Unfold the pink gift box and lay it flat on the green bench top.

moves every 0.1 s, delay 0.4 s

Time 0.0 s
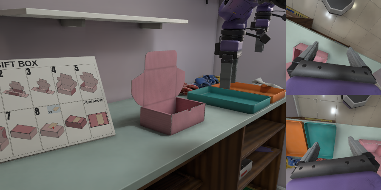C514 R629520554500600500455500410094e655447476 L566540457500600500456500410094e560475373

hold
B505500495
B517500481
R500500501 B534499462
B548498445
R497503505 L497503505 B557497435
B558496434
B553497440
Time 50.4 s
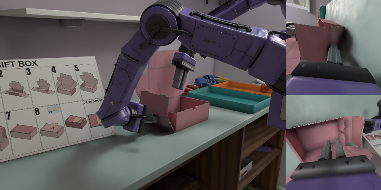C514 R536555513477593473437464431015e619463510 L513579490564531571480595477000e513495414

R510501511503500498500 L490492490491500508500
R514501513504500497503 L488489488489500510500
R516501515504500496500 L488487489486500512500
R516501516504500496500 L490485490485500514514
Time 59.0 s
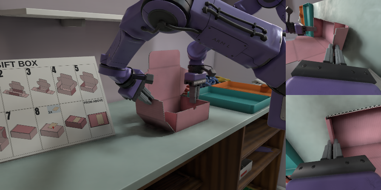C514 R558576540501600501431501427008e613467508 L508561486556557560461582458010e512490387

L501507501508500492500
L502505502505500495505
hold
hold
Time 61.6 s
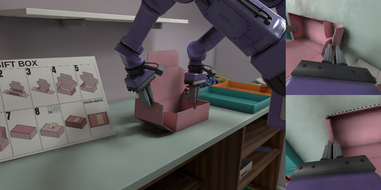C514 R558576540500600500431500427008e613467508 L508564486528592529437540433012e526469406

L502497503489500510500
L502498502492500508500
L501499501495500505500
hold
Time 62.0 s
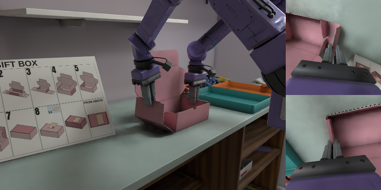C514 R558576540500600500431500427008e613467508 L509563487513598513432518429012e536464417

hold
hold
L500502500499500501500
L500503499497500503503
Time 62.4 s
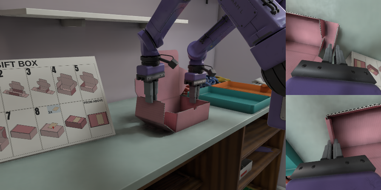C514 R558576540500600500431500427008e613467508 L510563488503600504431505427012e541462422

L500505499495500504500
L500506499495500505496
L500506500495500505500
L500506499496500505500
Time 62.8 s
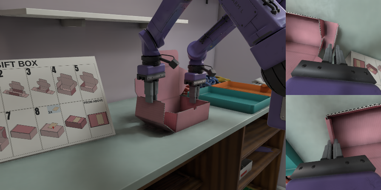C514 R558576540500600500431500427008e613467508 L510563487501600501431502427015e542462423

L500504499497500503500
hold
hold
hold
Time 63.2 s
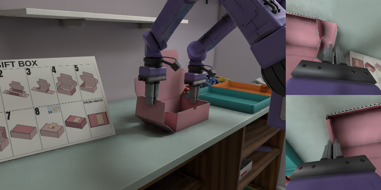C514 R558576540500600500431500427008e613467508 L510565487496600496431494428012e545463428

hold
hold
L500500500500500500488
hold
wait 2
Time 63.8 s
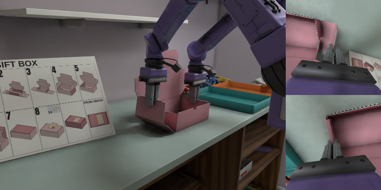C514 R558576540500600500431500427008e613467508 L510566487495600495431493428012e546463429

hold
hold
L500499500502500498500
L499498500504500496500
L498496499507500493500
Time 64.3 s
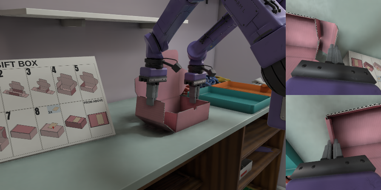C514 R558576540500600500431501427008e613467508 L509565487495600495432493427002e546463429

L497495498509500491500
L497495497510500490500
R500500500500500500500 L497495496511500489500
L497496496512500489500
L498496497512500488500
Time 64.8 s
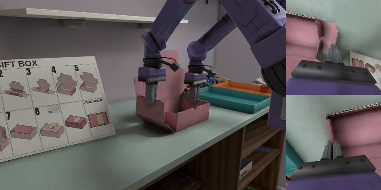C514 R558576540500600500431500428008e613467508 L509564487503600503431504427002e542463424

L498497497512500488500
L498498497512500488500
R500500500 L497499497512500488500
L497499497512500488500
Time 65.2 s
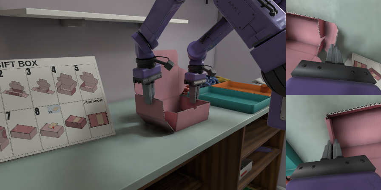C514 R558576540500600500431500427008e613467508 L508563486514598515433520429002e533464414

L498499498512500488500
L499499498512500488500
L499500498512500488500
L499501498512500488500
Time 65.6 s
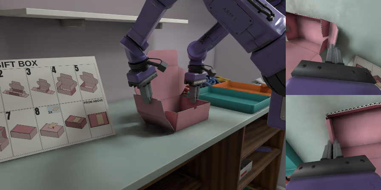C514 R558576540500600500431500427008e613467508 L507563485529591530438541434002e526469404

L499502498512500488500
L500502499513500488500
L500502500513500488500
L501502500513500488500
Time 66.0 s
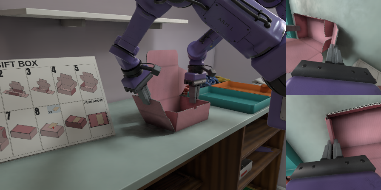C514 R558576540500600500431500427008e613467508 L507562484539583541443556440002e519476396

L501502501512500488500
L502503501512500488500
L502503501512500488500
L501503500511500489500
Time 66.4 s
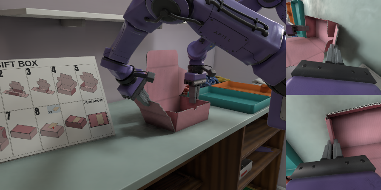C514 R558576540500600500431500427008e613467508 L507563484550568553453573450002e514485389

L501503500509500491500
L501502501507500493500
hold
L501501501
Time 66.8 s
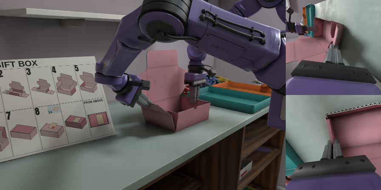C514 R558576540500600500431500427008e613467508 L507564484557555561463584460002e511494386

L501501500501500499500
L501500500
hold
hold
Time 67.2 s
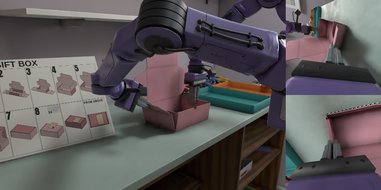C514 R558576540500600500431500427008e613467508 L507565484560548564468588465002e510498385

hold
L501499500499501501500
L500498500497501503500
L500497499495501505500
L500497499493501506500
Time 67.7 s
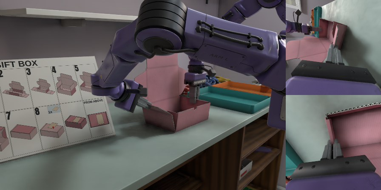C514 R558576540500600500431500427008e613467508 L507565484560547564468588465002e510498385

L499497498492501508500
L498497498491501509500
L498498497491501509500
L499499498490501509500
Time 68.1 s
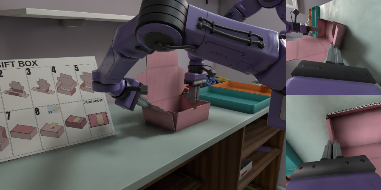C514 R558576540500600500431500427008e613467508 L507564484558553562464585461002e510495385

L499499498491501509500
L499499499491501508500
L499499499493501507500
L500499499494501505500
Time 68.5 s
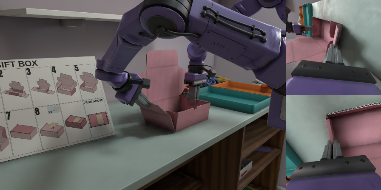C514 R558576540500600500431500427008e613467508 L506564484552565555456576452002e513488388

hold
L500500499
L500500499
hold
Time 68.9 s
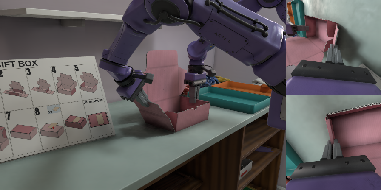C514 R558576540500600500431500428008e613467508 L506564483546574549449567446002e515483391

hold
L500500500499500501517
L500499500498500502535
hold
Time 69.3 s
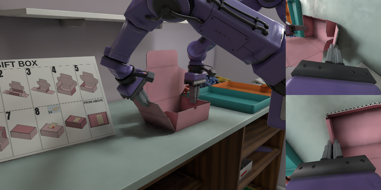C514 R558576540500600500431500428008e613467508 L506564483545575548448566445002e516482391

L501500500498501502518
L501500499498501502500
L500500499498500502500
hold
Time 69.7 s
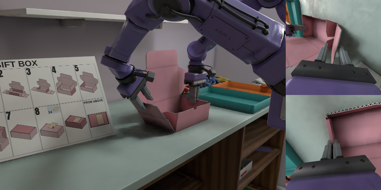C514 R558576540500600500431500427008e613467508 L506563483544577547447564444037e516481392

L500500500499500501500
hold
hold
hold
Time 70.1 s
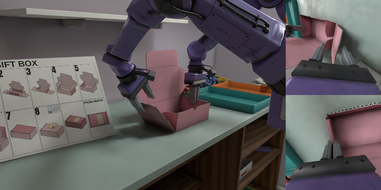C514 R558576540500600500431500428008e613467508 L506563483542579545446562443055e517480393

L500501499501500498486
L499502498503500497472
L498503497504500496500
L498503498504500496485
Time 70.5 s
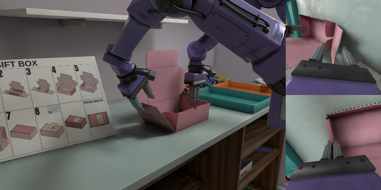C514 R558576540500600500431500428008e613467508 L506564483542579544446561443055e517479393

L497503498504500496500
L497503498504500496500
hold
hold
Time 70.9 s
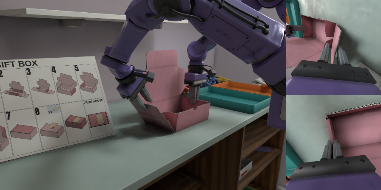C514 R558576540500600500431500428008e613467508 L505564482545576547448565445012e515482391

hold
hold
L501500500500500500488
hold
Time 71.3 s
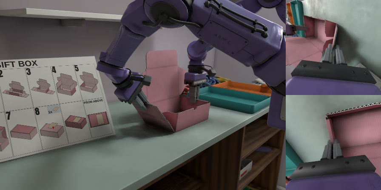C514 R558576540500600500431500428008e613467508 L504565482548572550450569447012e514485390

hold
L500500500
hold
hold
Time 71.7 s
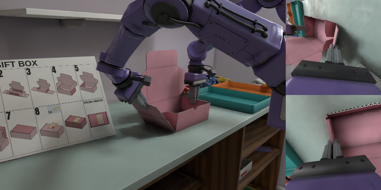C514 R558576540500600500431500428008e613467508 L505565482548572550450569447002e514485390

R501500500499500501500 L499499498502500499500
R502499500498500502500 L497498497503500497500
R503499501496500504500 L495496495505500495500
R503499502495500505500 L494495494506500494500
R503499504495500505500 L493495493508500493500
R502499504495500505500 L493495493508500492500
R503499504495500505500 L494496494509499492500
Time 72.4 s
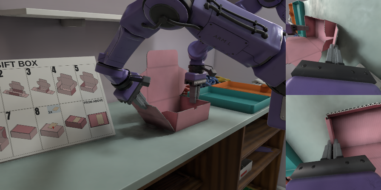C514 R558576540498600498431498428008e614467509 L504565481550570552452572449002e513486388

R503500503495500505500 L495496495509500492500
R503501504494500506500 L496496495509500492500
R503501504493500506500 L497494496509500492500
R503501505493500507500 L498493497509500492500
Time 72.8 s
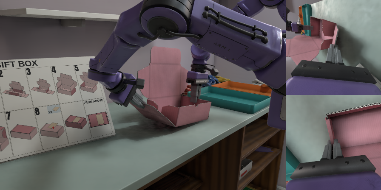C514 R559576541492599491432488428008e619466515 L501563479555560558459580456002e512492384

R504501505493501507500e515503519 L499493498509500492500
R504501504493501507500 L500493499509500492500
R504501504493501506500 L501494499508500492500
R504501504493501506500 L502494500508500492500
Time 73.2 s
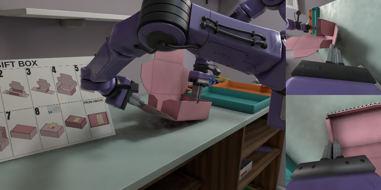C514 R560576543484597483433476429008e624467522 L500561477561546564468589466002e510497381

R504501504493501507500 L502495500508500492500
R504501504492501507500 L502496501509500491500
R504500504493501507500 L502497502509500491500
R503500503494501505500 L502499502509500492500
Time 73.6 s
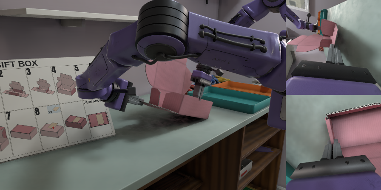C514 R561577544476594475436466432008e629468529 L501559477565534568477594475002e510501380

R503500502495501504500 L501501501508500493500
R502501502496501503500 L502503500506500494500
R501501502497501503500 L502503500505500496500
R501500502 L501502500503500498500
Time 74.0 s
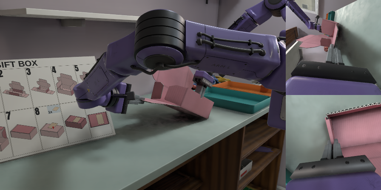C514 R563577545470590468438456435008e635471536 L501558478567522571485598484002e509506380

hold
hold
L500500499
hold
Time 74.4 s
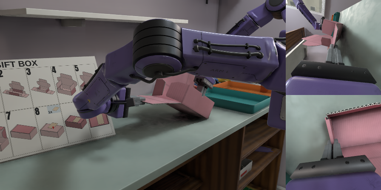C514 R563578545467588465440452436008e637473538 L502559478568513572491599491002e508509380

hold
R500499500500501500500 L499499500499500501500
R499499500501501499500 L499498499497500502500
R498499499502501498500 L498496499496500504500
R498499498503501497500 L499496498495500505500
R498499498504501496500 L498498497494500506500
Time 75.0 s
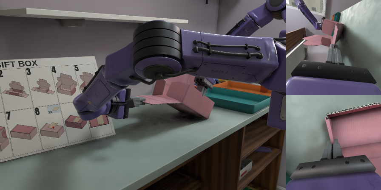C514 R563577545467588465440452436008e637473538 L502559478568513572491599491002e508509381

R498499497505501495500 L498500497494500506500
R498499497504501495500 L498501498494500505500
R498499498504501496500 L498502498496500504500
hold
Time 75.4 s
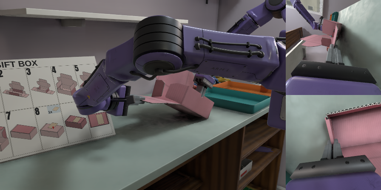C514 R562577545470590469438457434008e635471536 L501558478567521571485598484002e509506380

R499499500
L500500500
hold
hold
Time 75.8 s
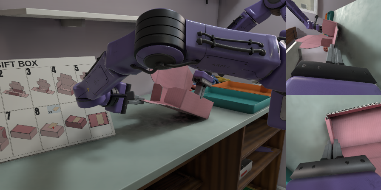C514 R562577544474593473436462433008e631469532 L501558477566527570481596480002e509504379

L500500499500500500514
L500499499500500500513
hold
hold
L498499497500500500507
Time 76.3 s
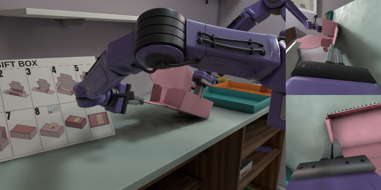C514 R562577544474593473436463433008e631469532 L501559477566527570481596480007e509504379

L494498493
L489495488
L484493483
R500500499501500499500 L485493483498500502500
